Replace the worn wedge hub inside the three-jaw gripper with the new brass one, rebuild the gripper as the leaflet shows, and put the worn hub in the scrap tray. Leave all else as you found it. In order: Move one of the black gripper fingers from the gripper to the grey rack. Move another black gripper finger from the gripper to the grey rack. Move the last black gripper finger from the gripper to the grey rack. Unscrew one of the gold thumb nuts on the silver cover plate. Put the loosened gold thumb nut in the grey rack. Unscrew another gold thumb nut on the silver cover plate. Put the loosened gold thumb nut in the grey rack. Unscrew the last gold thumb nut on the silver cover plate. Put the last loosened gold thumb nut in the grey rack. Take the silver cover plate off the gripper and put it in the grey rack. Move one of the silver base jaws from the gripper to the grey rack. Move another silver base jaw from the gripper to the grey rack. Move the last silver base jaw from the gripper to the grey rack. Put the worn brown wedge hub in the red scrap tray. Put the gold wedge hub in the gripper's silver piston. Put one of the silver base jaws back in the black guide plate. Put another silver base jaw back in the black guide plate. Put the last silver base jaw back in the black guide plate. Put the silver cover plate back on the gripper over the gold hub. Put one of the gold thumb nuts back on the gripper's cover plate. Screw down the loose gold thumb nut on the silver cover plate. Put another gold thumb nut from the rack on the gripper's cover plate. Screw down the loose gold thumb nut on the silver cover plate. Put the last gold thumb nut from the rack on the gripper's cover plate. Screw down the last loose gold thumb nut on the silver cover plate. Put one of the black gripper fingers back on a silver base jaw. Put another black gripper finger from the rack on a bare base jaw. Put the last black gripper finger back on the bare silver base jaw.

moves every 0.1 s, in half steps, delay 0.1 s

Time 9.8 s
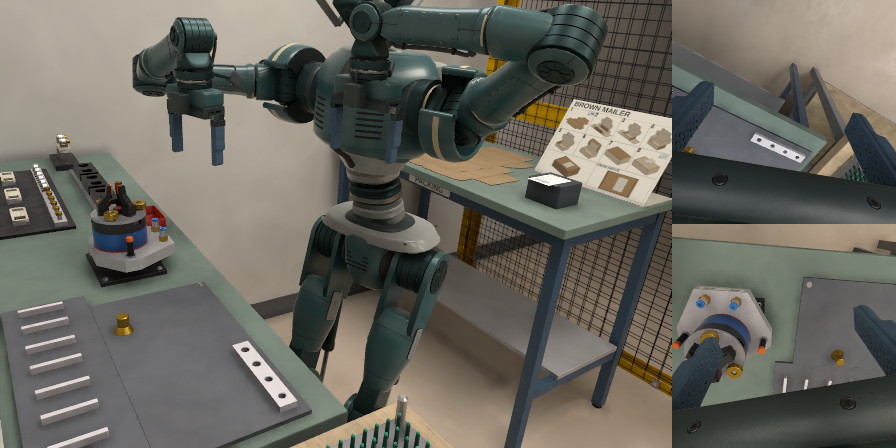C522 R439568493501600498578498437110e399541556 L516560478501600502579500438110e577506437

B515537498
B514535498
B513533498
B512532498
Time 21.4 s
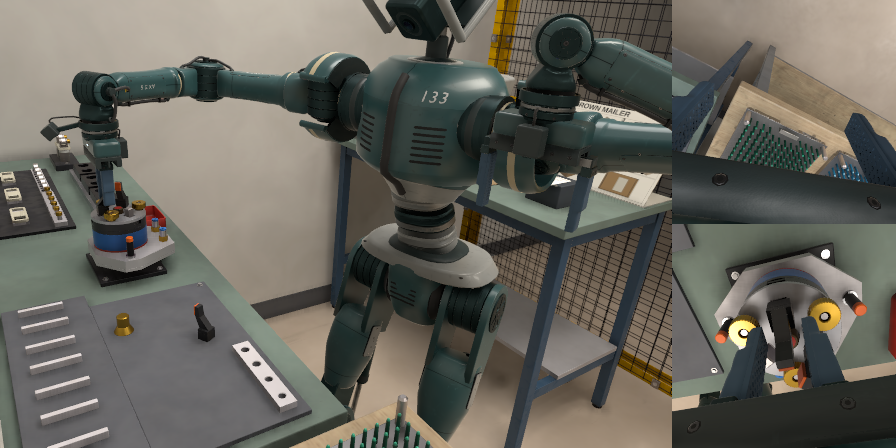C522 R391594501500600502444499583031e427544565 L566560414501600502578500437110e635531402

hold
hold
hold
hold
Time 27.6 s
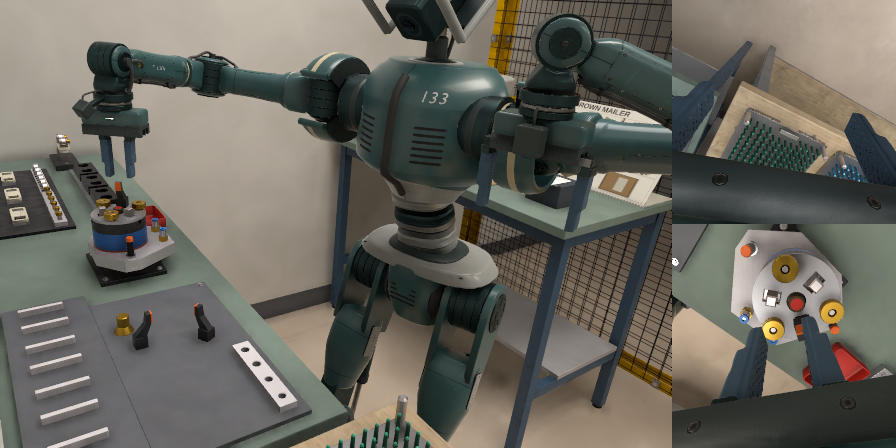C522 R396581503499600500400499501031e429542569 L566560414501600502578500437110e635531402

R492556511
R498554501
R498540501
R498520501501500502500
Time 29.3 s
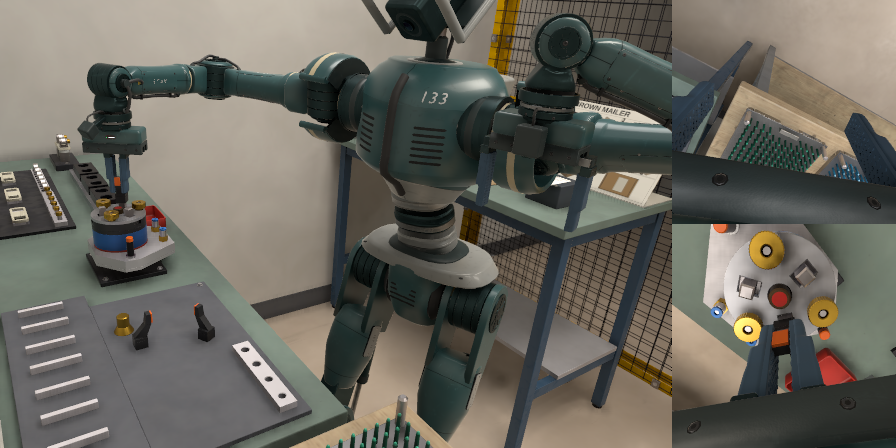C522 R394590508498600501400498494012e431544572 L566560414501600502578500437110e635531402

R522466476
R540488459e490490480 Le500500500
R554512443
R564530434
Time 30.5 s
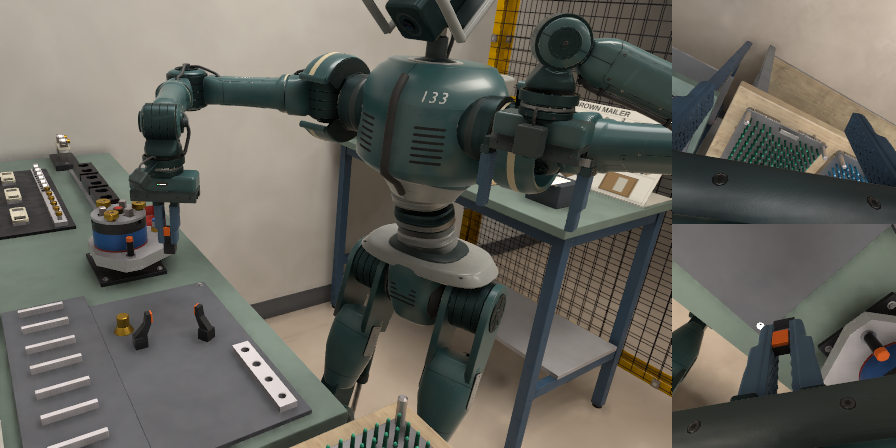C522 R430602470498600501400498494012e421546545 L566560414501600502578500437110e635531402

R568546434
R561550433
R549556445
R536562460
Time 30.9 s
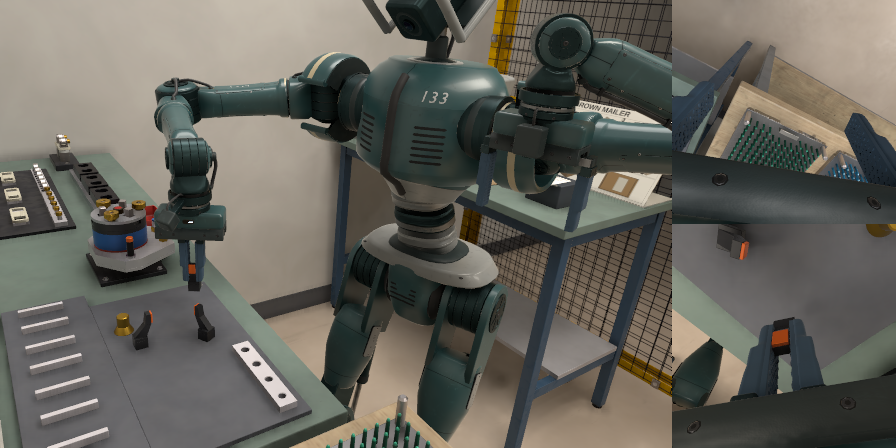C522 R444613456498600501400498494012e421551527 L566560414501600502578500437110e635531402

R521554479
R507536492
R500518500
hold
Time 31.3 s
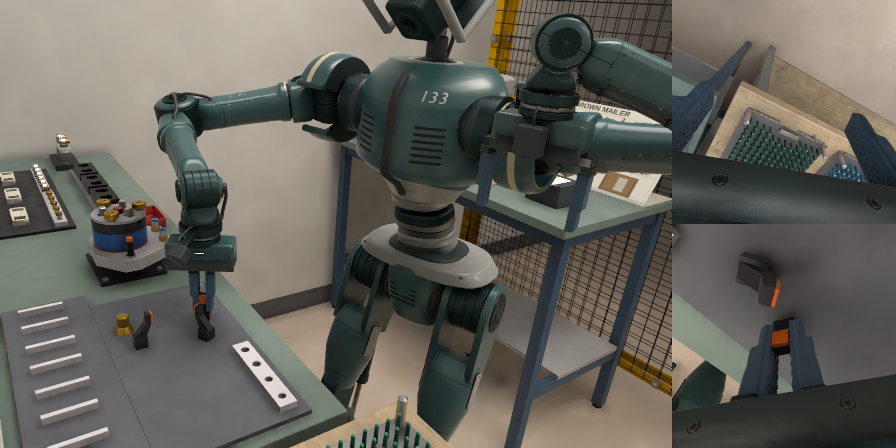C522 R448623452498600501400498494012e423557519 L566560414501600502578500437110e635531402

hold
R501502502500500500527
hold
hold
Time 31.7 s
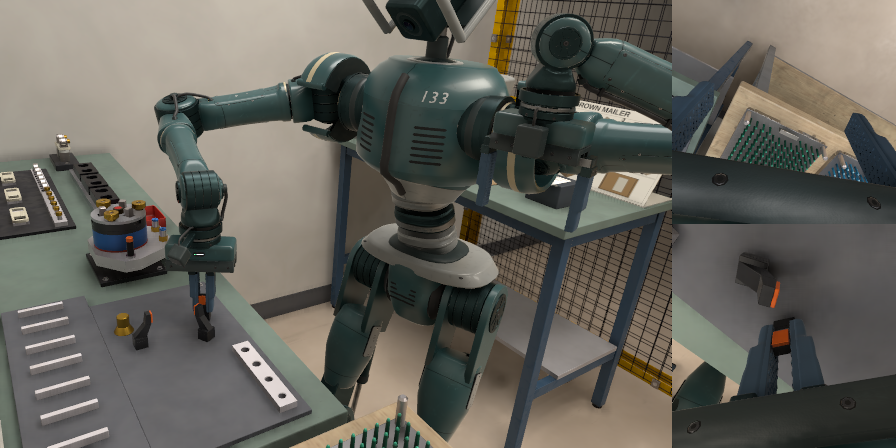C522 R448623452498600500400498494017e423557520 L566560414501600502578500437110e635531402

hold
hold
hold
R498498501
R498482501
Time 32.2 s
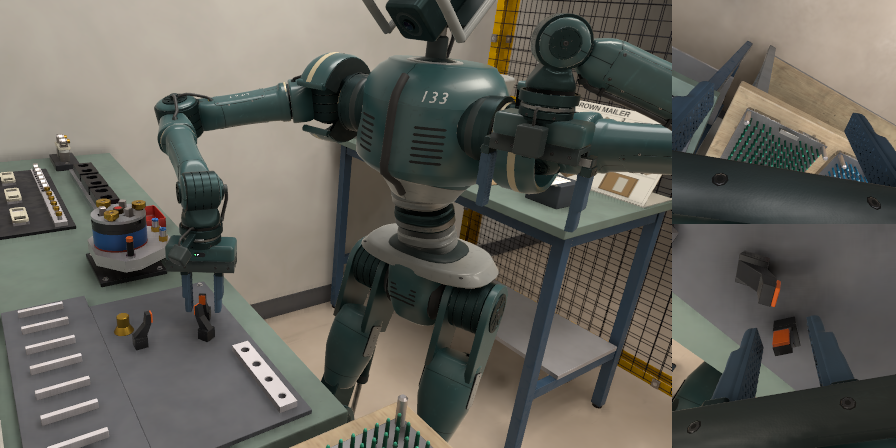C522 R448623452498600500400498494039e423557520 L566560414501600502578500437110e635531402

R500460500e496478502
R498438501500506500500e494464505
R494426505500516500500
R479432517500538500500
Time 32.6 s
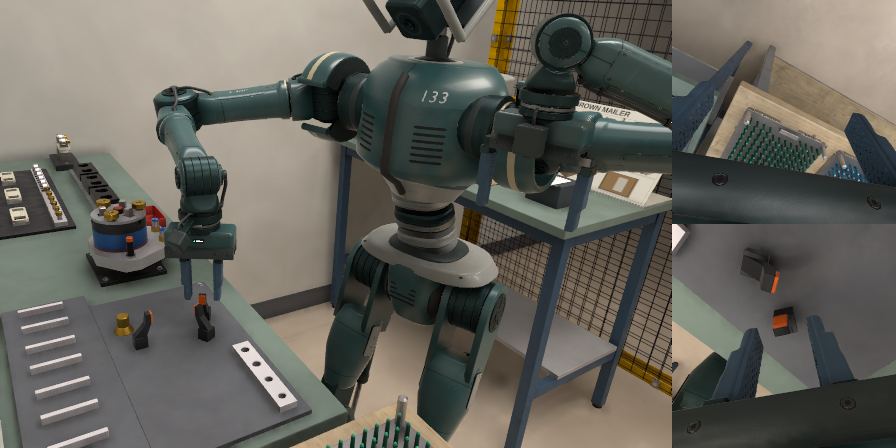C522 R448615452498600500400498496039e422552521 L566560414501600502578500437110e635531402

R460450528500560500500
R449466536502576499500
R446474539502586499500
R445478542500594500500
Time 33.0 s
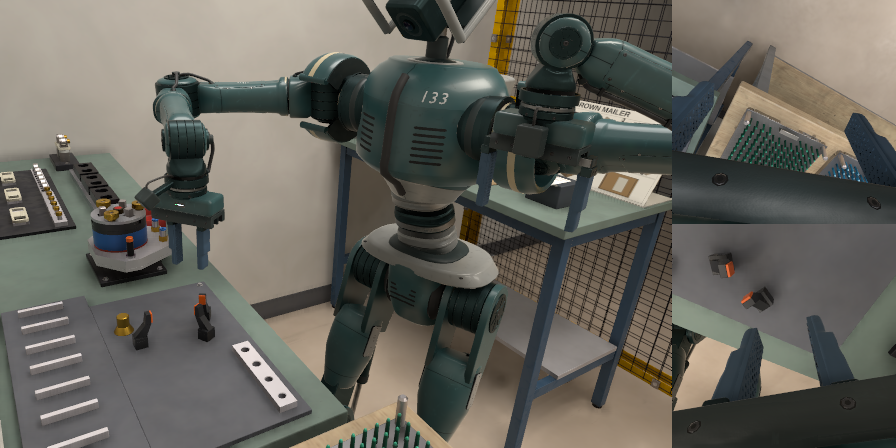C522 R442604457498600501404498529039e421548529 L566560414501600502578500437110e635531402

R444482545500598500500
R444482545500602500500
R445480542500606500500e504488549
R445480542500608500500e505484542
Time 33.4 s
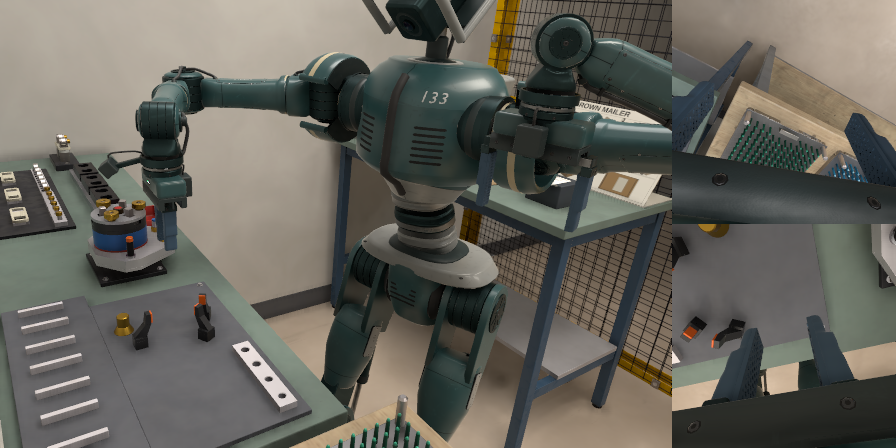C522 R430599468500600501457499590039e421546541 L566560414501600502578500437110e635531402

R446480544502608499500
R444480545502606499500
R443482543501604502500
R441484544501602502500
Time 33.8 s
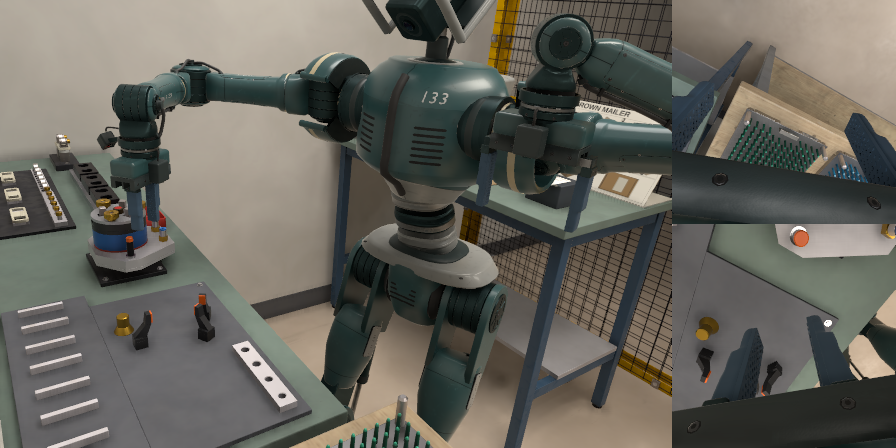C522 R419594476502600501536499593039e422544551 L566560414501600502578500437110e635531402

R442484546500596500500
R444488545500588500500
R444496545500582500500
R453514536500566500500
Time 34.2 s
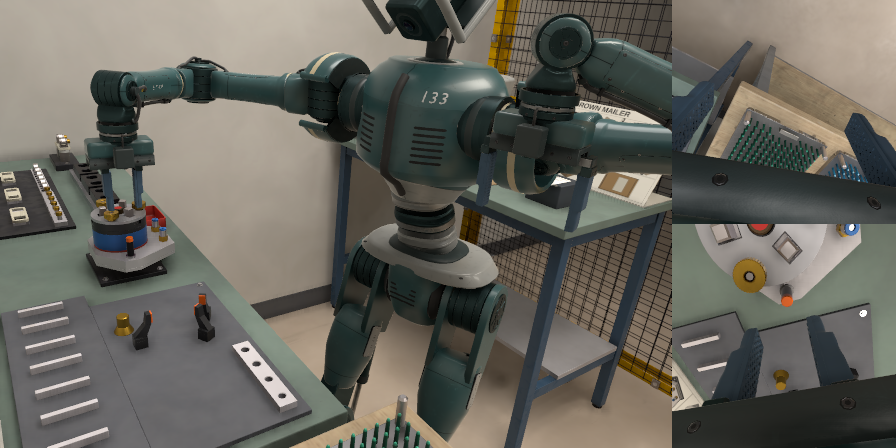C522 R406591485502600500590499544039e424544558 L566560414501600502578500437110e635531402

R466530525500550500500
R481536516502530499500
R494534505
R498522501501500502500
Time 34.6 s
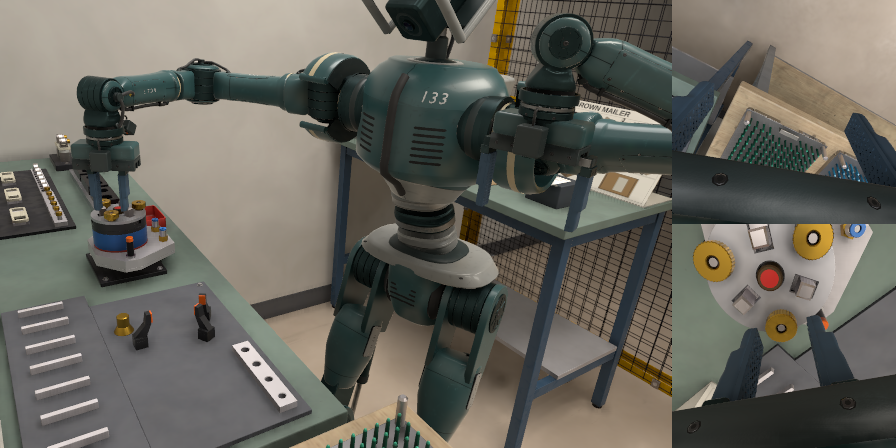C522 R398596490502600499600498506039e425545561 L566560414501600502578500437110e635531402

R500508500
hold
hold
R499500498500484500462
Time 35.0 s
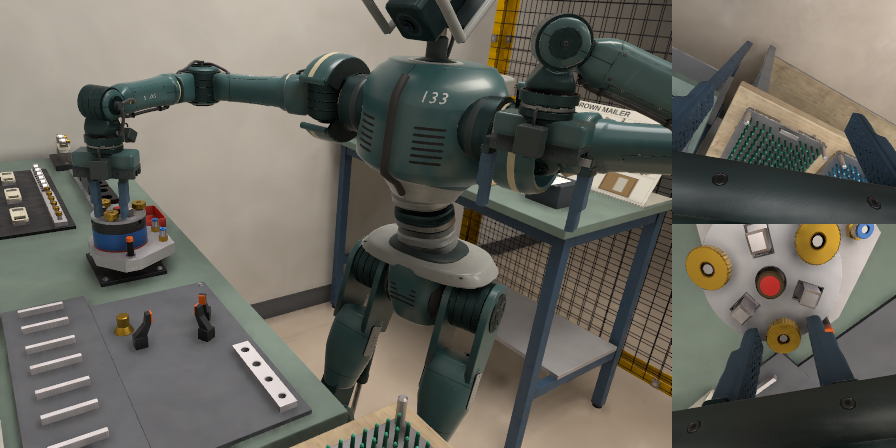C522 R397599490501600500600499506039e425546561 L566560414501600502578500437110e635531402

R498498496500464500500
R499498498500432500500e499494498
R500500500500404500500
R500500500500392500500
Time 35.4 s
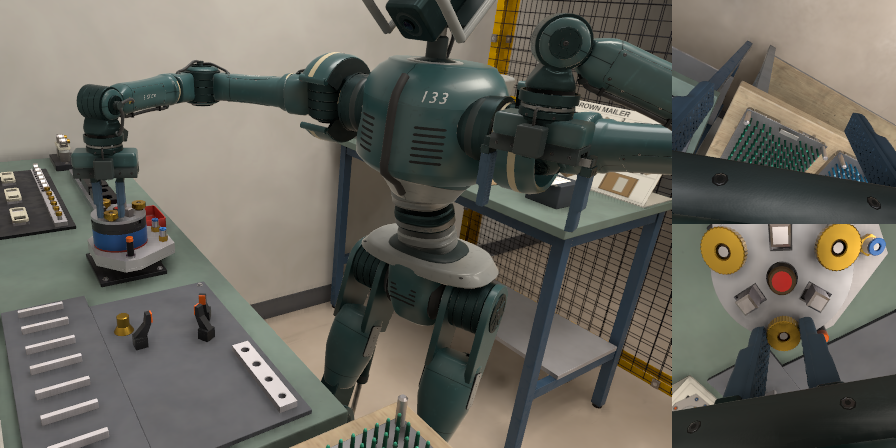C522 R398599491502600500594498534026e425545560 L566559414501600502578500437110e635531402

R500498500500388500500
R500498500500390500500
R499498498500390500500
R499498498500390500500e498496501
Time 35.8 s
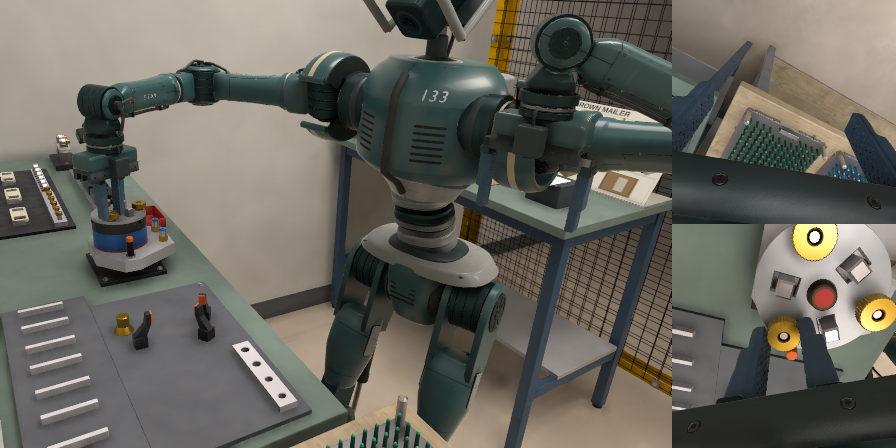C522 R398599492501600501538498592026e425545561 L566560414501600502578500437110e635531402

R499498498500390500500
R499498498500388500500
R499498498500388500500
R499498498500390500500
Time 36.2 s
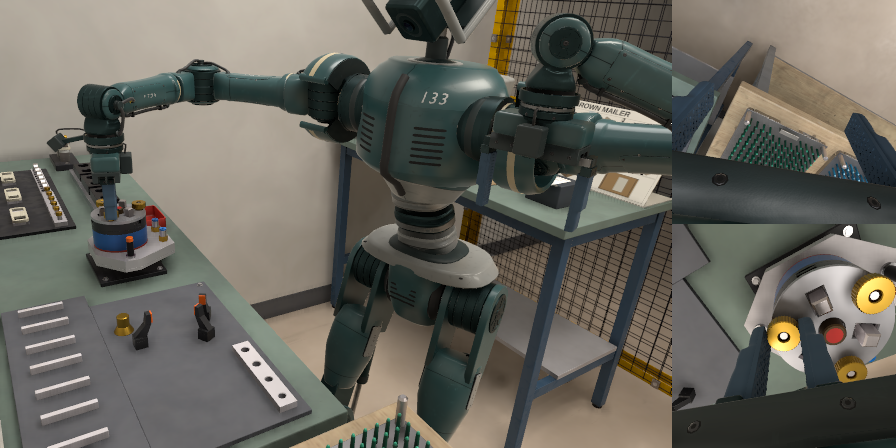C522 R396599493500600502457498590025e425545561 L566559414501600502578500437110e635531402

R499498498500390500500
R499498498500388500500e496492497
R499498498500388500500
R501498497500390500500
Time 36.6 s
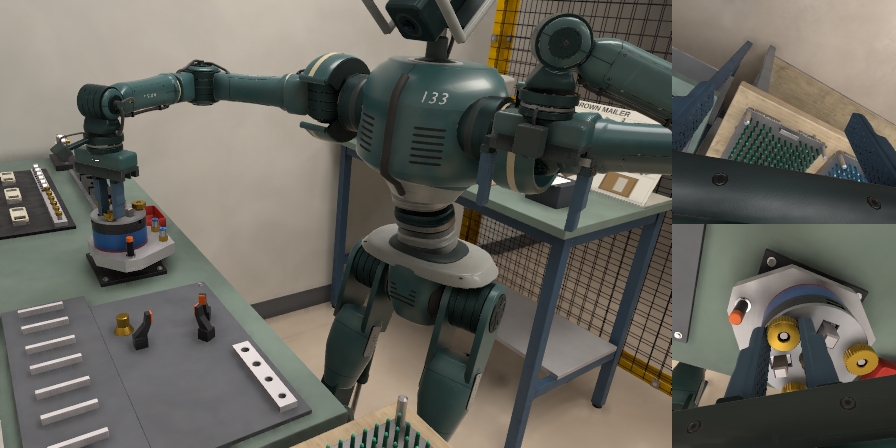C522 R395599493499600501407498538025e425545561 L566559414501600502578500437110e635531402

R501498497500390500500
R501498497500388500500
R501498497500390500500
R501498497500390500500
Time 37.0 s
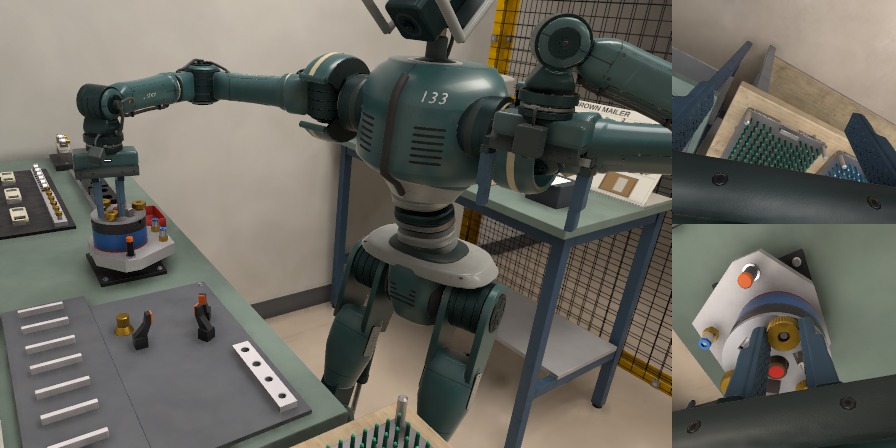C522 R394599492498600500415498447025e425545561 L566560414501600502578500437110e635531402

R501498497500390500500
R501498497500388500500
R501498497500388500500e499494498
R501498497500388500500
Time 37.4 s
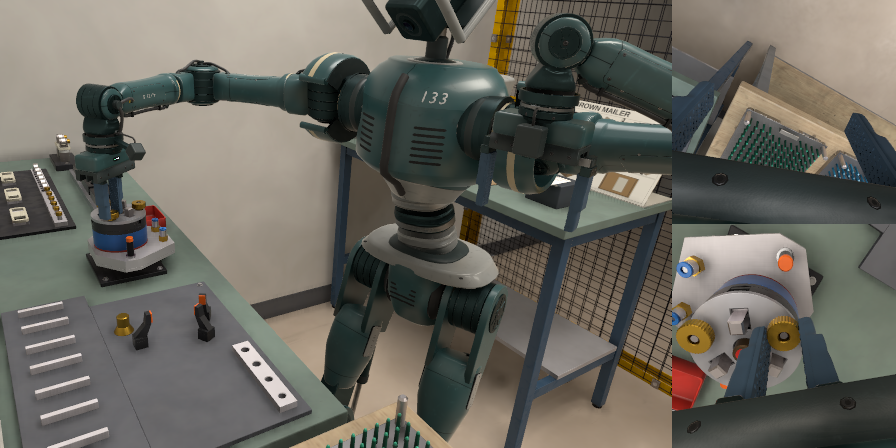C522 R394599490499600498483498401025e425545560 L566560414501600502578500437110e635531402

R501498497500388500500
R501498497500390500500
R502498499500398500500
R502498499500436500500
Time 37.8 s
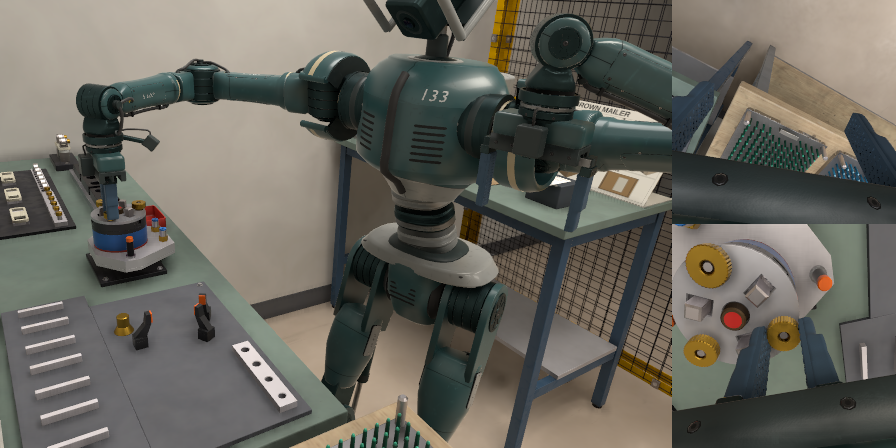C522 R395598489501600498562498422025e425545560 L566560414501600502578500437110e635531402

R502498499500478500500
hold
hold
R502498499500516500514
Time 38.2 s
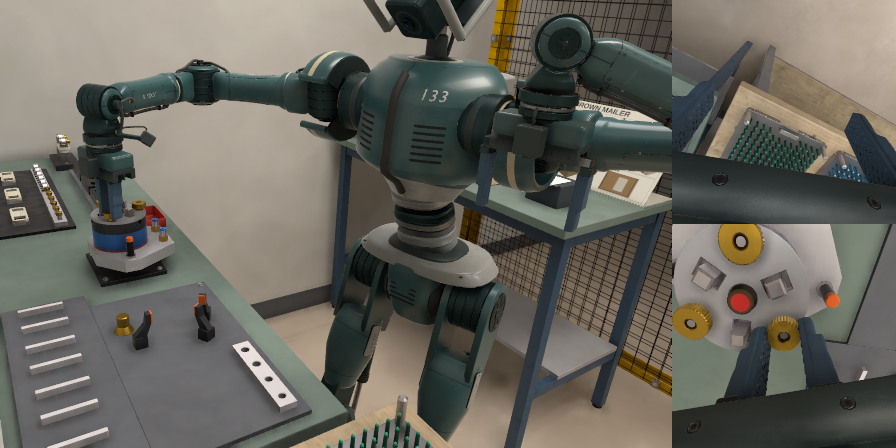C522 R396598489501600499582498443025e425545560 L566560414501600502578500437110e635531402

R502498499500536500507
R500498500500570500500
R500500500500602500500e497496499
R500502500500614500500
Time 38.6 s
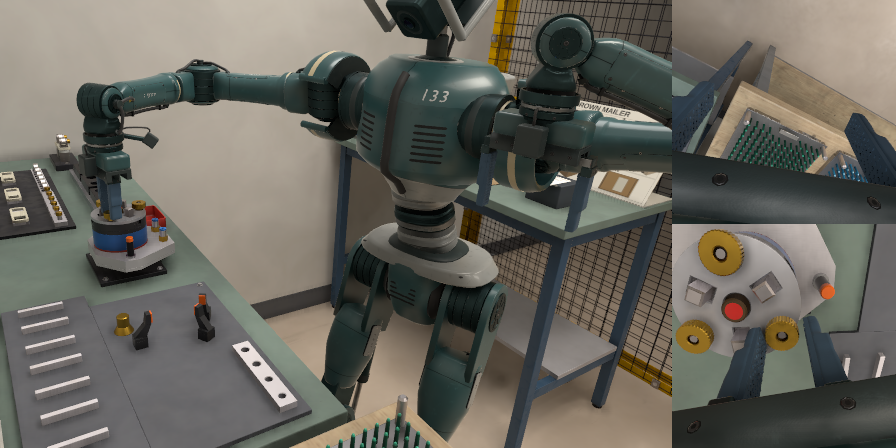C522 R396598489501600498562498421032e425545560 L566560414501600502578500437110e635531402

R500500500500616500500
R498500501500618500500
R498500501500618500500
R500500500500618500500
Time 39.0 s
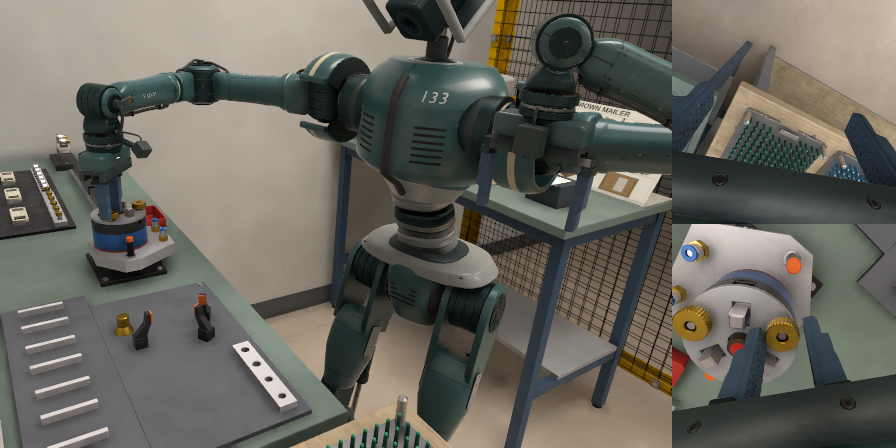C522 R394598490499600499479498402032e425545560 L566560414501600502578500437110e635531402

R500500500500618500500e497494499
R500500500500616500500
R500498500500618500500
R500500500500618500500
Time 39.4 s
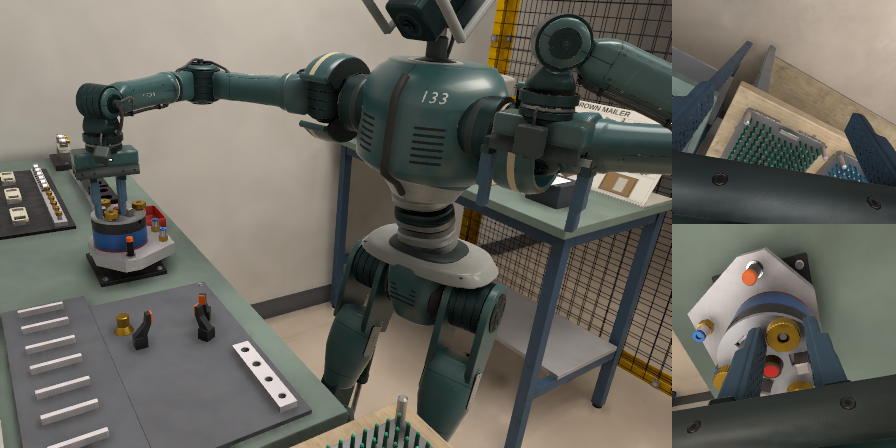C522 R394598492498600500411498455032e425545560 L566560414501600502578500437110e635531402

R500502500500618500500
R500502500500616500500
R500500500500616500500
R500498500500618500500e498494501
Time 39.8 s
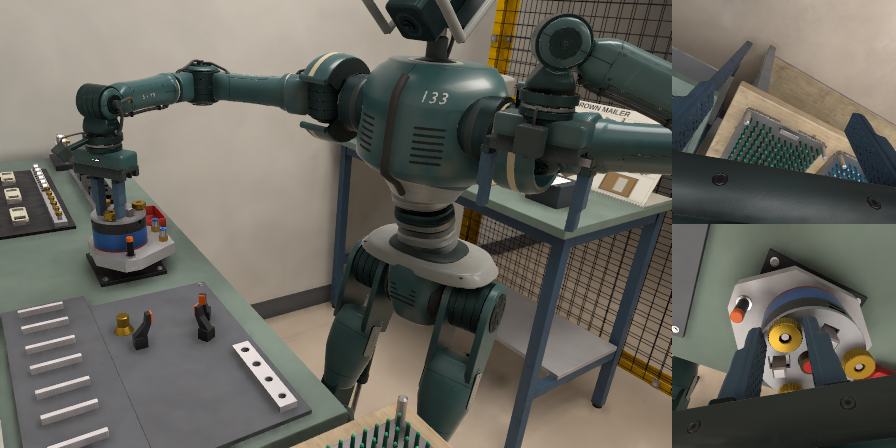C522 R395598493499600501409499542032e425545560 L566560414501600502578500437110e635531402

R501500502500618500500
R500500500500618500500
R500500500500616500500
R500500500500616500500
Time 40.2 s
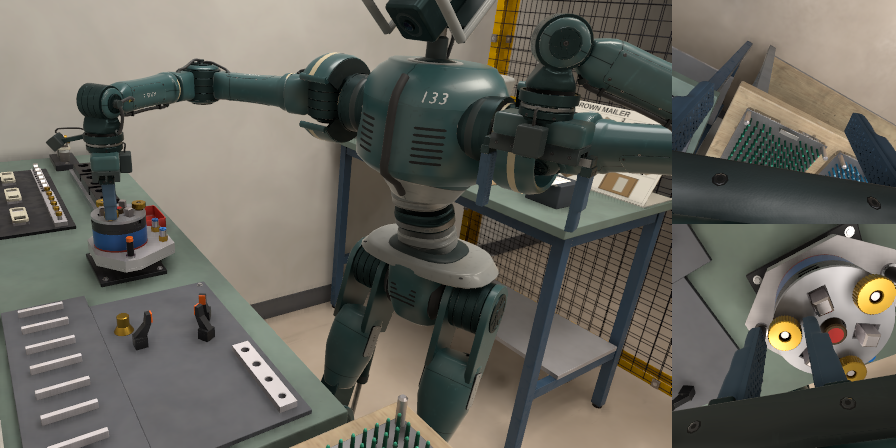C522 R397598493500600501476499597032e425545561 L566560414501600502578500437110e635531402

R500500500500618500500
R498500501500616500500
R500500500502618499500e497492499
R500500500502616499500
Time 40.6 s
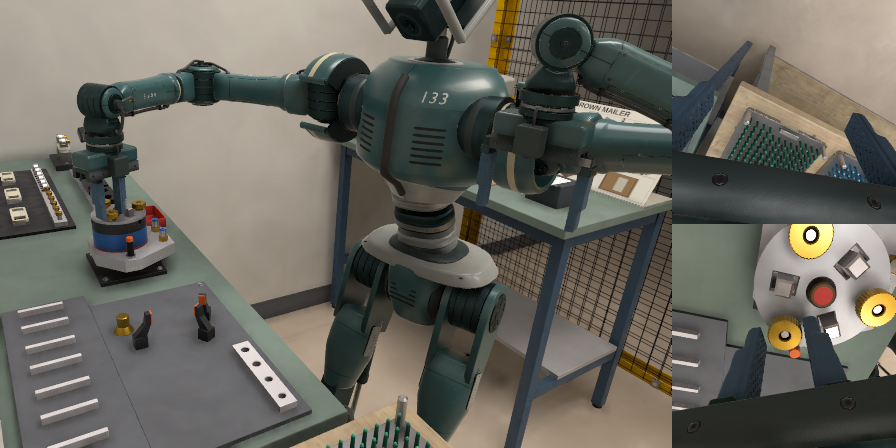C522 R398598491501600500560499580032e425546561 L566560414501600502578500437110e635531402

R499500498500608500500
R500502500500568500500
R500500500500524500500
hold
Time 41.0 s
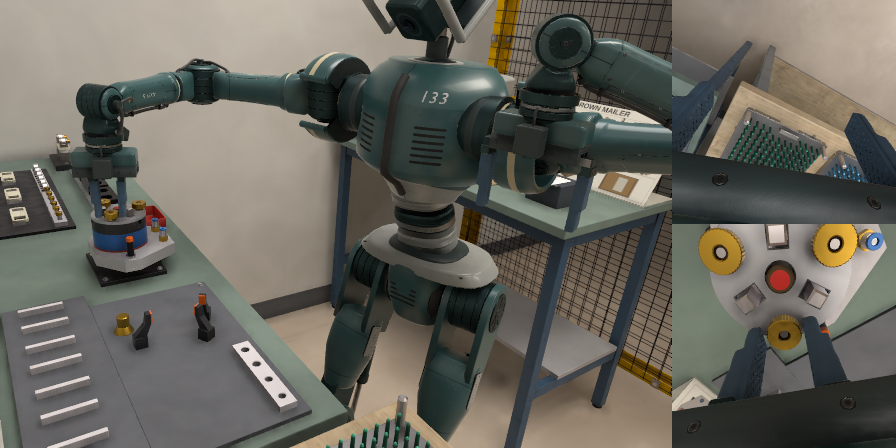C522 R397598490502600500598498519032e425545560 L566560414501600502578500437110e635531402

hold
R501500502500484500468
R499500503500464500500
R499500503500430500500
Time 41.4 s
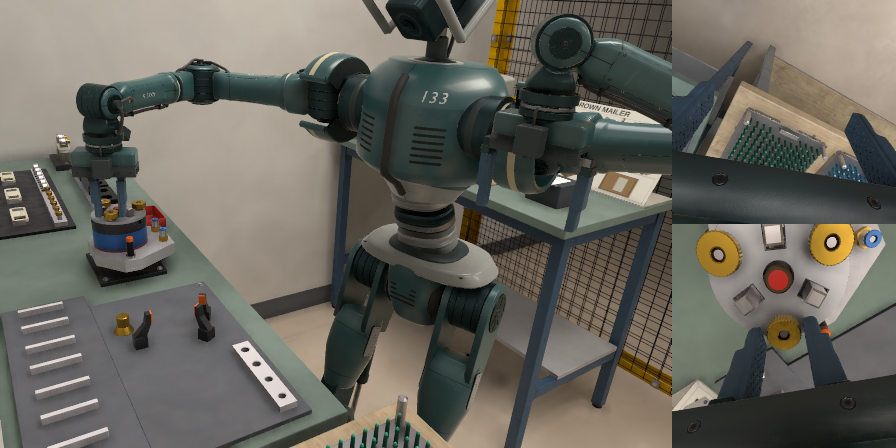C522 R397598490502600500598498522029e425545560 L566560414501600502578500437110e635531402

R499500503500398500500
R498500501500386500500
R498500501500382500500
R498500501500382500500
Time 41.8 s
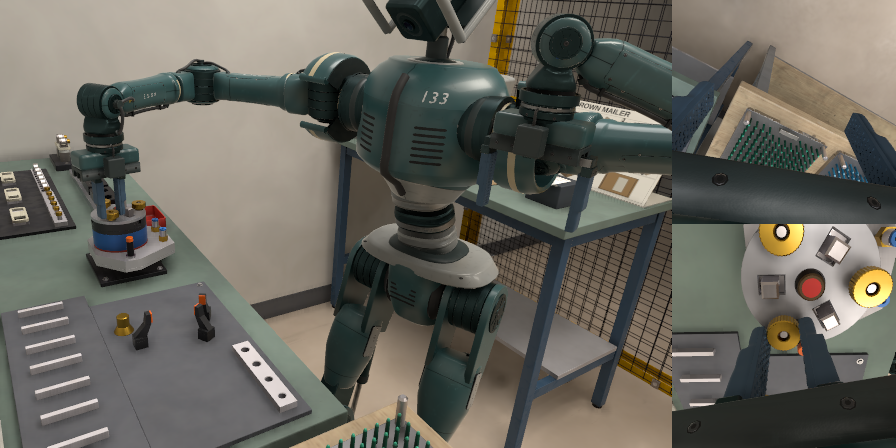C522 R398598492501600501562498579026e425545561 L566560414501600502578500437110e635531402

R498500501500384500500e499494503
R498500501500384500500
R498500501500382500500
R498498501500384500500
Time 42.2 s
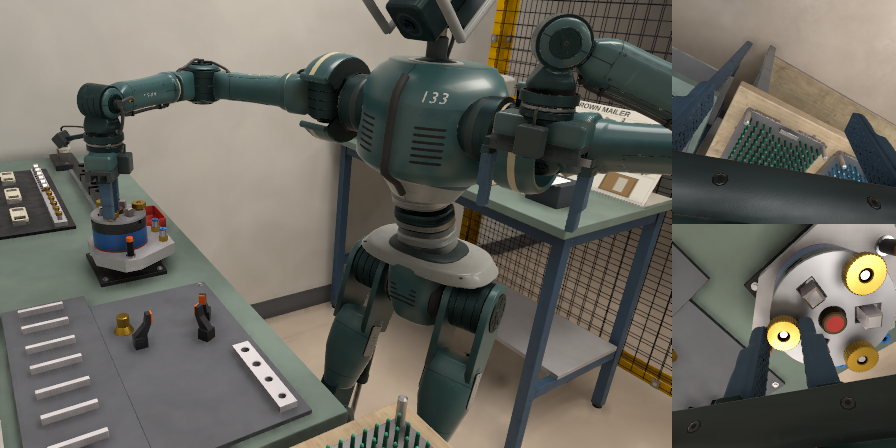C522 R397598493500600502477498597026e425545561 L566560414501600502578500437110e635531402

R500498500500382500500
R500498500500382500500
R500498500500382500500
R500500500500382500500e497494499
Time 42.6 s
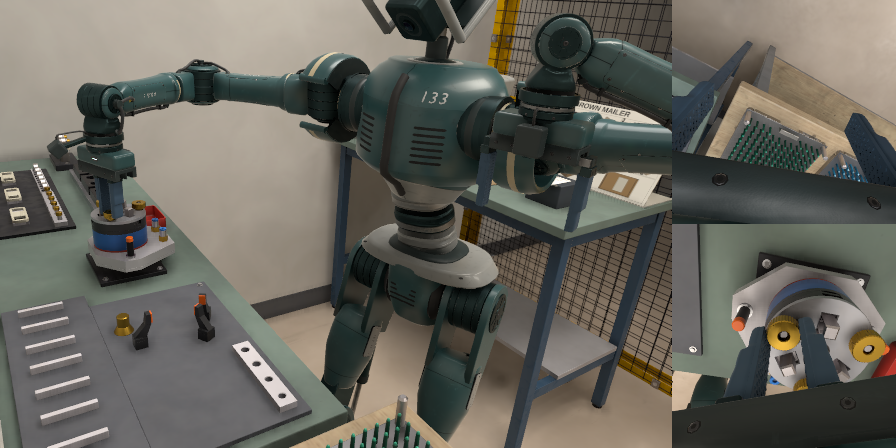C522 R395598493499600501410498544026e425545561 L566560414501600502578500437110e635531402

R499500498500384500500
R499500498500382500500
R501500497500382500500
R501500497500382500500
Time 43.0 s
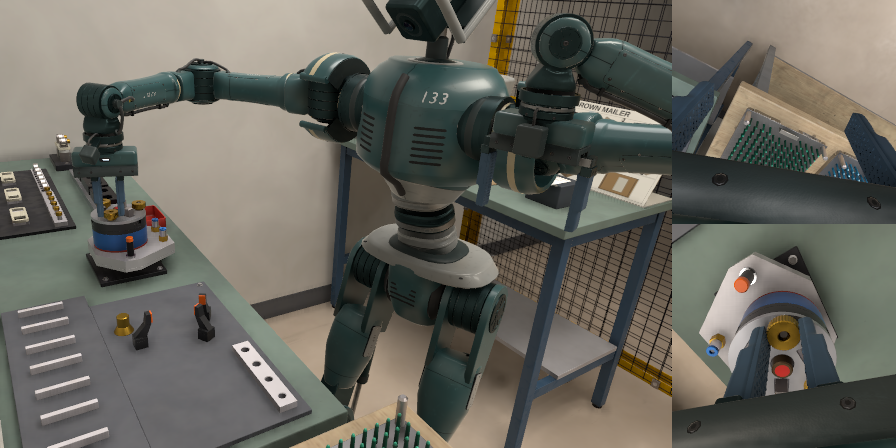C522 R394598492498600500409498457026e425545561 L566560414501600502578500437110e635531402

R501500497500382500500
R502498499500382500500
R502498499500384500500e498494501
R502498499500382500500
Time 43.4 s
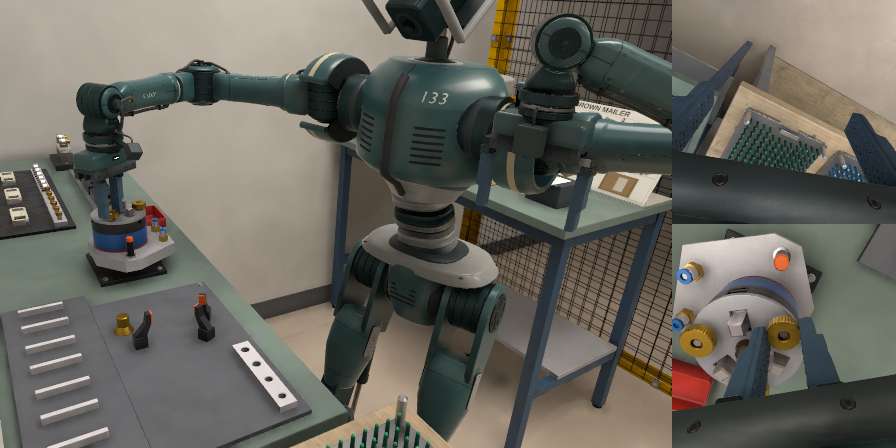C522 R394598490499600499476498403026e425545561 L566560414501600502578500437110e635531402

R502498499500382500500
R503498501500382500500
R501498502500390500500
R501498502500434500500
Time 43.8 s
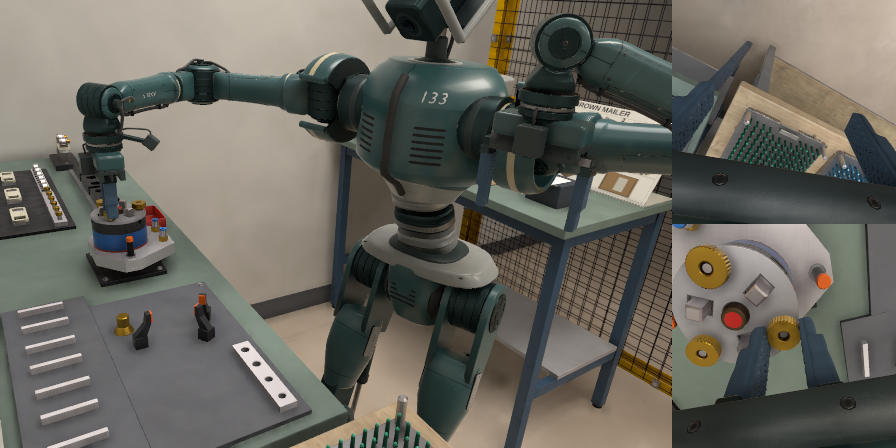C522 R395598489500600498561498421026e425545561 L566560414501600502578500437110e635531402

R501498502500476500500
hold
hold
R501498502500518500515
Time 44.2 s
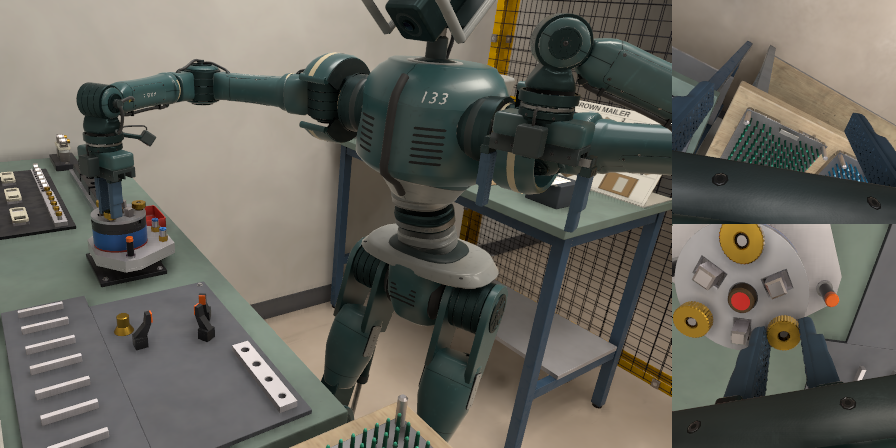C522 R396598489501600498582498443026e425545561 L566560414501600502578500437110e635531402

R501498502500538500506
R501500502500570500500
R500502500500602500500e497494499
R499500498500614500500
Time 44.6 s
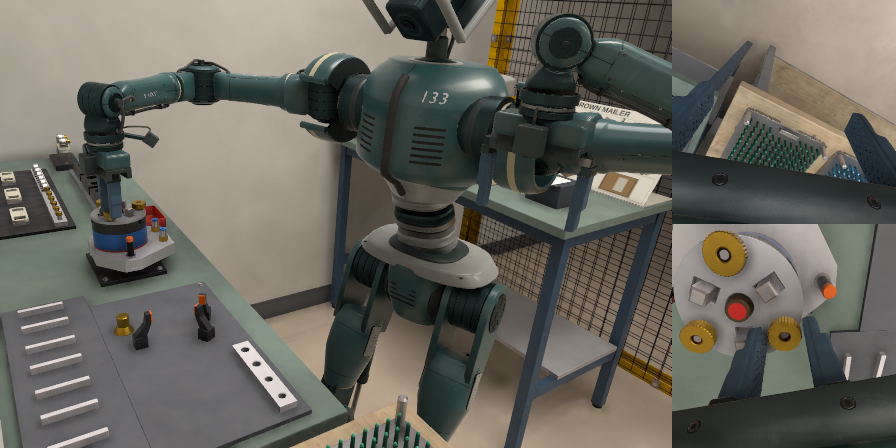C522 R396598490500600498562498421032e425545561 L566560414501600502578500437110e635531402

R499498498500616500500
R500500500500618500500
R500500500500618500500
R500502500500618500500
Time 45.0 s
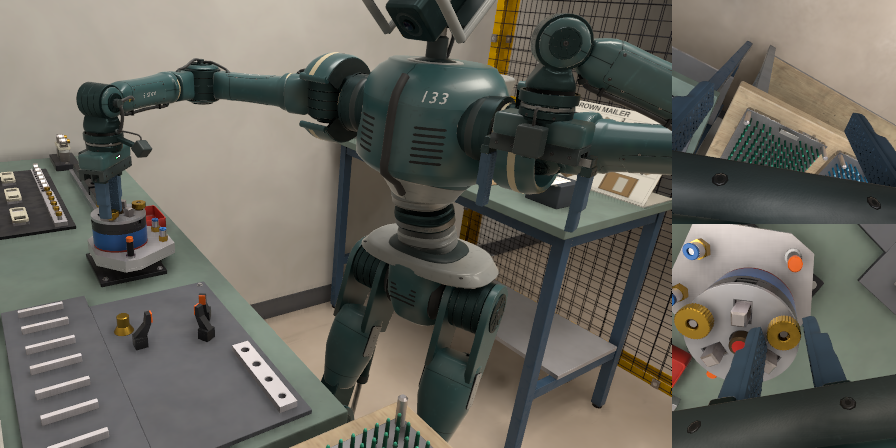C522 R394598490499600499479499402032e425545560 L566560414501600502578500437110e635531402

R500502500500616500500
R500500500498618501500e499496503
R500500500498618501500
R500500500500618500500
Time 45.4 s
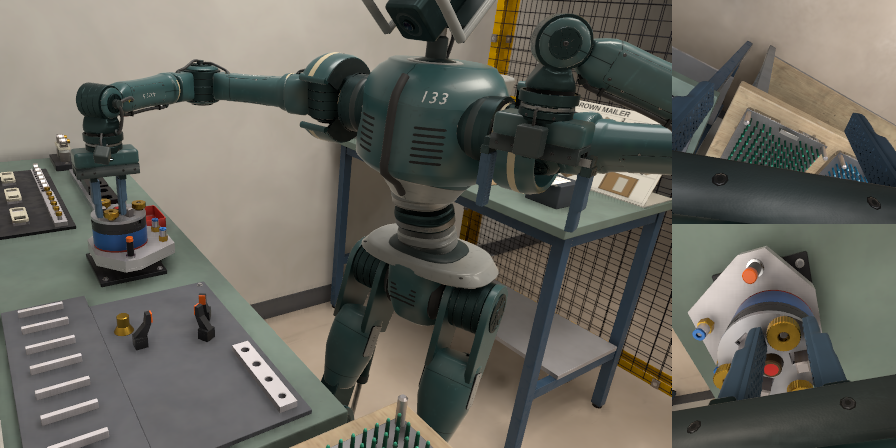C522 R394598492498600500410498455032e425545560 L566560414501600502578500437110e635531402

R500500500500618500500
R500500500500616500500
R500500500500616500500
R500498500500618500500e498494501
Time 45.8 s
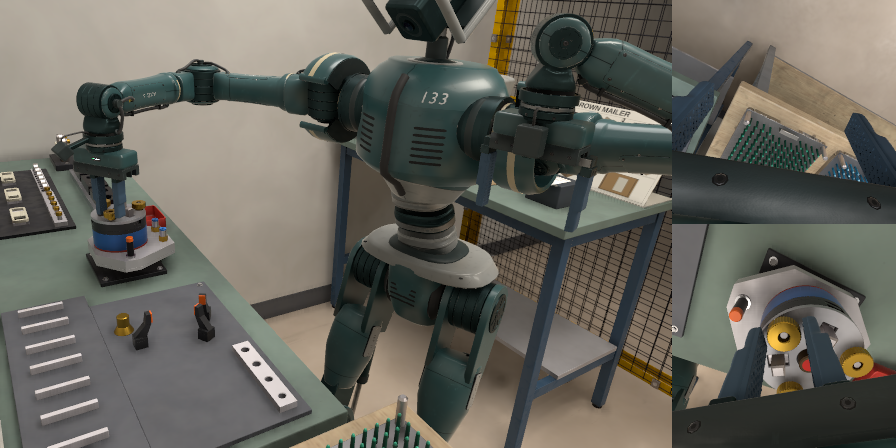C522 R395598493499600501409498542032e425545560 L566560414501600502578500437110e635531402

R500500500500618500500
R500500500500618500500
R500500500500618500500
R500500500500616500500
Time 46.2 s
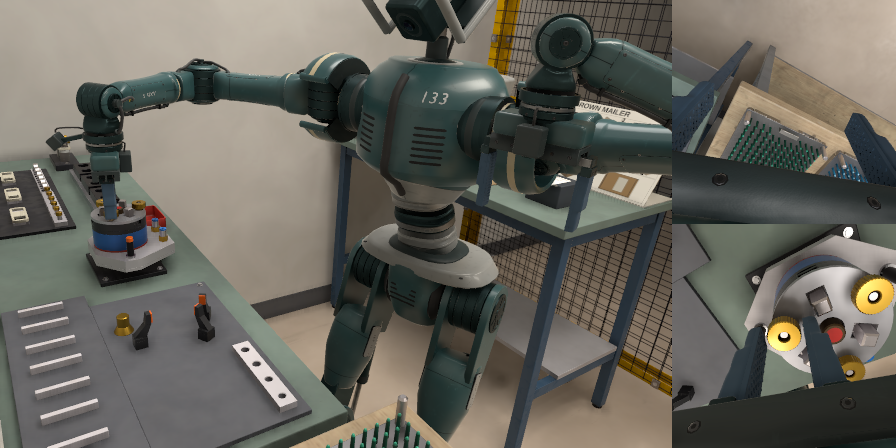C522 R397598493500600502476498597032e425545560 L566560414501600502578500437110e635531402

R500502500500616500500
R500500500500616500500
R500498500500618500500e498494501
R500500500500618500500
